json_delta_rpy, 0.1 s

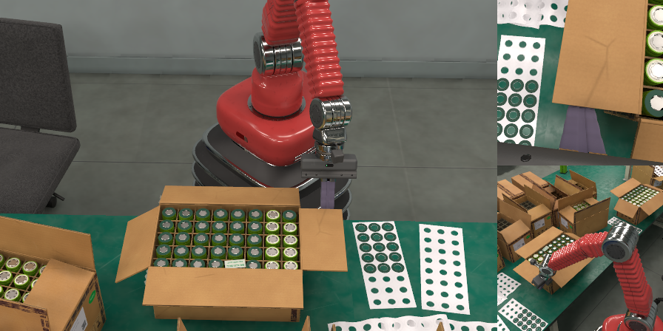R 488 -298 888, 28 -26 -92, -71 -70 -1, 0. Camera 1267 -1289 2176, -54 51 -66, 69 73 0

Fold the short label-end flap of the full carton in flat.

{"arm": {"position": {"x": -1.1, "y": -0.3, "z": 19.1}}}
